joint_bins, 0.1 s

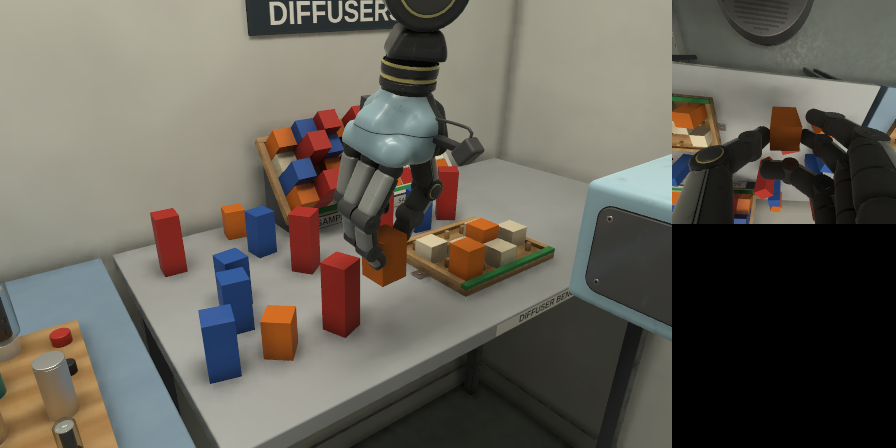R joints -19 22 5 144 -33 8 -37, 450 161 1034, 15 2 -99, -6 100 1, 34, tips 0 -29 176, 30 37 178, 0 29 179, -30 -17 149. Torso joints 655. Base. Camera 22 512 1286, 77 -50 -40, -55 -83 -2

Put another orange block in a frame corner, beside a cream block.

135 121 130 128 146 134 106 33 128 128 128 128 128 128 128 128 128 128 128 128 128 128 128 128
